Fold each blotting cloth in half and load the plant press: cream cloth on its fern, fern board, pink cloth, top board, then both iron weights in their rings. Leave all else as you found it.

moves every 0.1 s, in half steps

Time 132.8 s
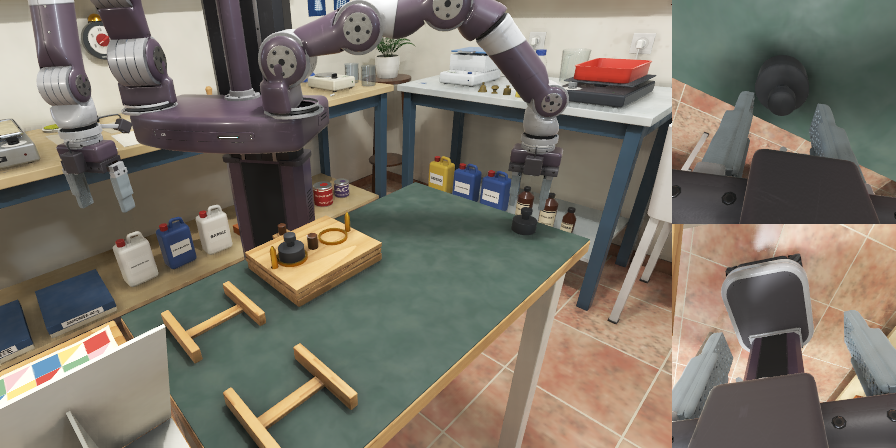C529 R377587437500600500404500528094e378466466 L599609461500600500412500548043e547506468

L498524501
L496524502
L496522500497500499497
L497516499
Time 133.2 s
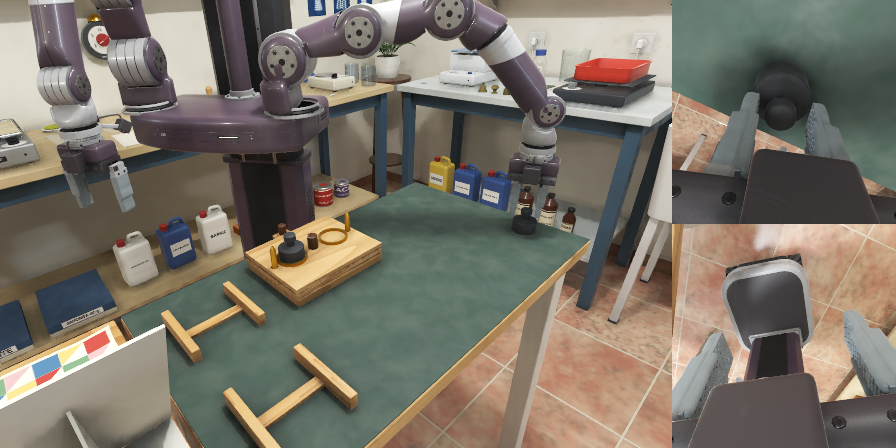C529 R377587437500600500404500528094e378466466 L598615461500600500412500548040e548510468

L498510501
L498504501
L498500501
hold
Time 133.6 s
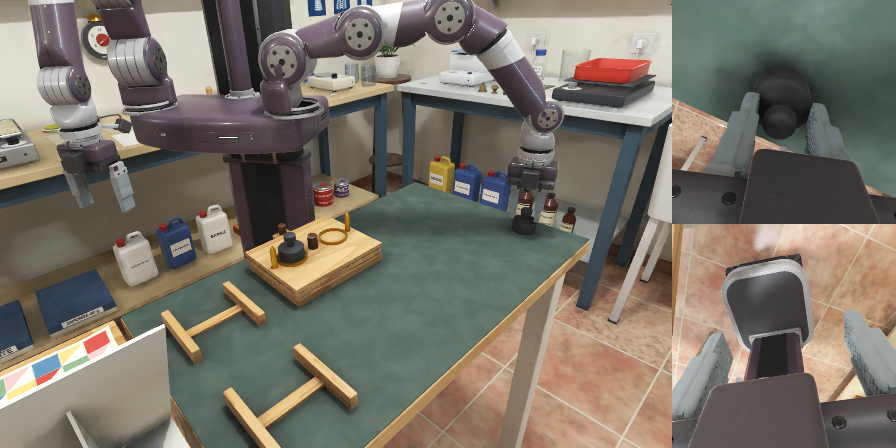C529 R377587437500600500404500528094e378466466 L598616461500600499412501548040e548511468

L498498501500500500490
hold
hold
hold
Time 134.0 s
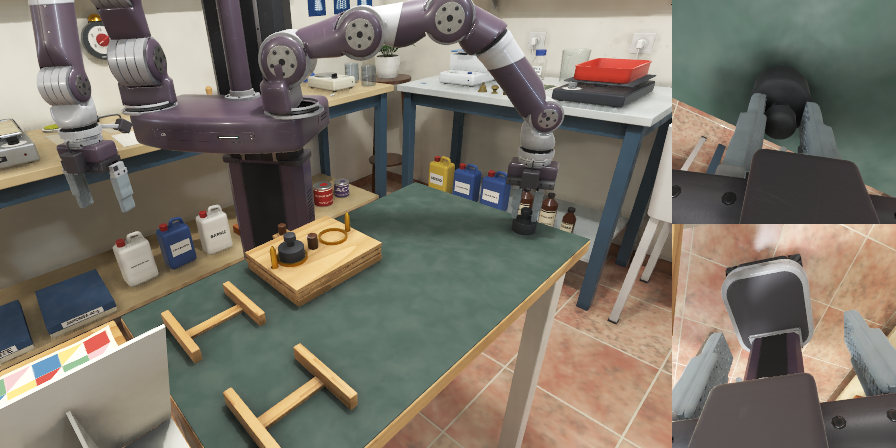C529 R377587437500600500404500528094e378466466 L598617461500600499412500548030e548511468

L498498501500500500489
hold
L496498502500500500494
hold
L496498502500500500490
L496498502500500500490
L496498502500500500490
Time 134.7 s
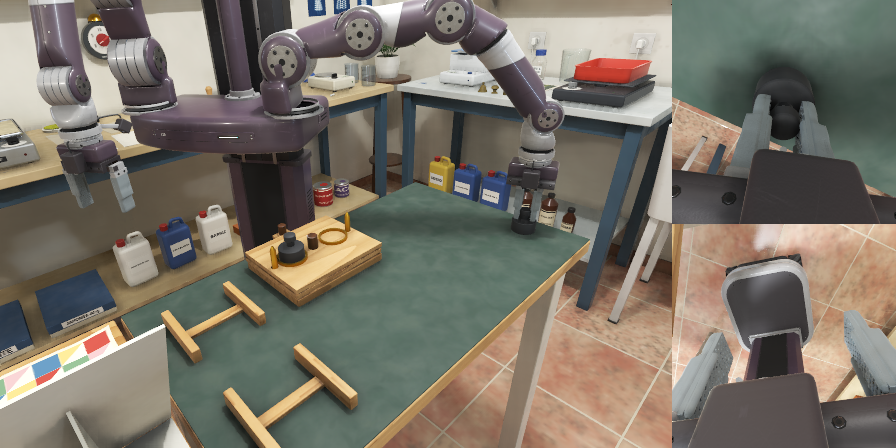C529 R377587437500600500404500528094e378466466 L599616461501600499412501548023e548511468

hold
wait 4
L494484501
L488470499503500501500
L481452494502502499500
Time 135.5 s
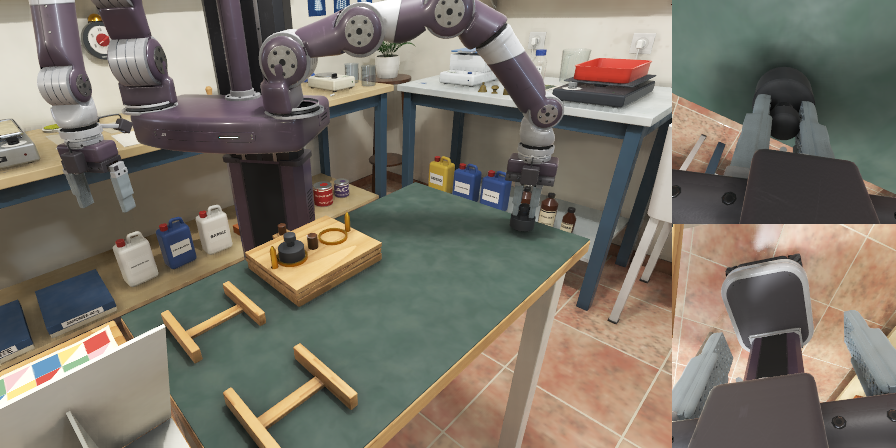C529 R377587437500600500404500528094e378466466 L597613460500600500412500548023e548508468

L465444489
L451450483500502500500
L443462480501502502500
L439472477501504502500
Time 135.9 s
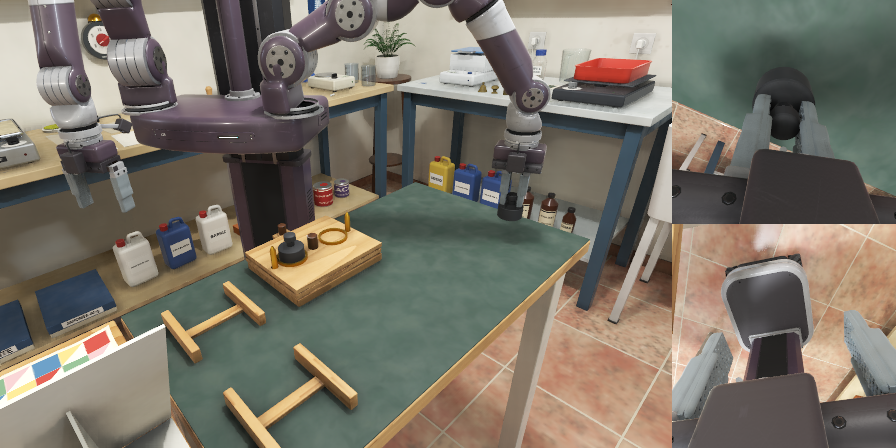C529 R377587437500600500404500528094e378466466 L587605457500600501413500549023e543495466

L438474476
L438478476
L436480476498502501500
L433482478498504501500
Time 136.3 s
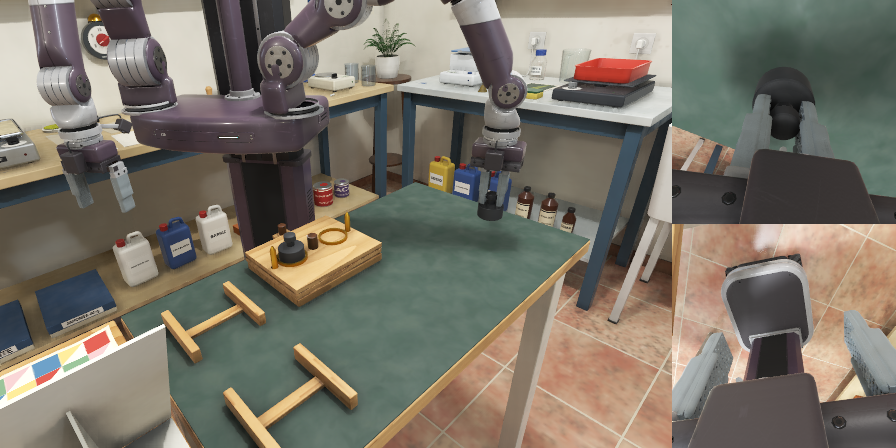C529 R377587437500600500404500528094e378466466 L573601451500600500414500551023e537486462

L431484479500506500500
L431488479501506502500
L433488478501506502500
L434488477498506501500
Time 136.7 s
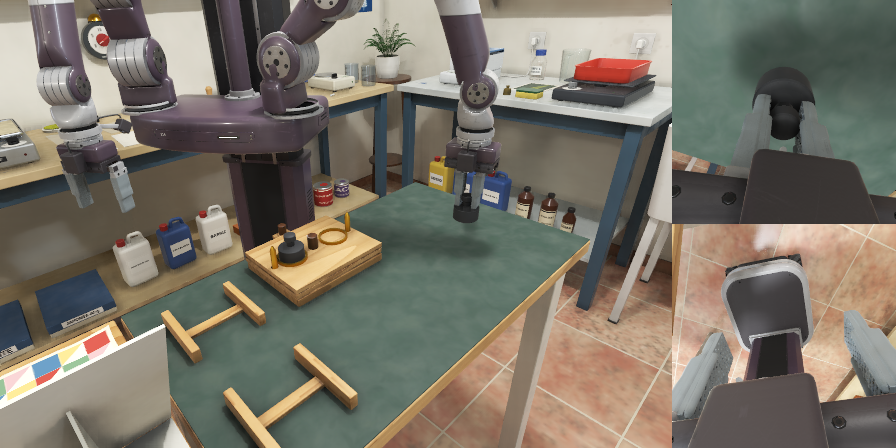C529 R377587437500600500404500528094e378466466 L559599446500600501416500555023e531480457

L436488476498506501500
L434490477500508500500
L435490479500508500500
L435492482499506503500
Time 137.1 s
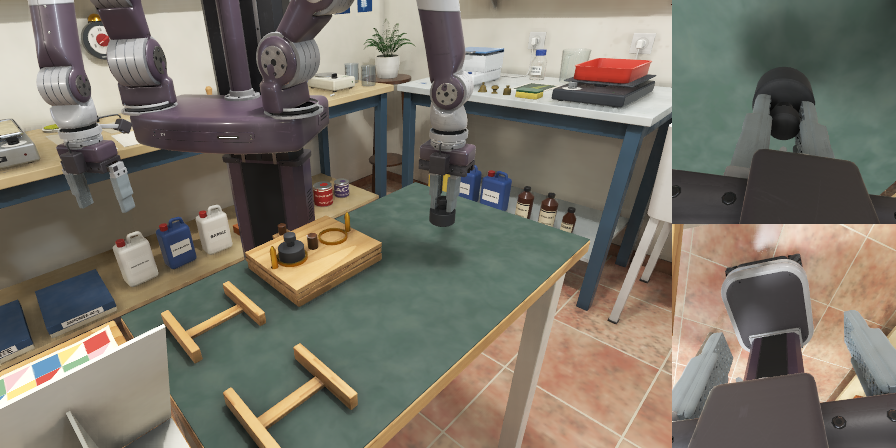C529 R377587437500600500404500528094e378466466 L545598441500600500419500559023e524476453

L435494484499506503500
L434496485500506500500
L435494484500506500500
L433492487500506500500
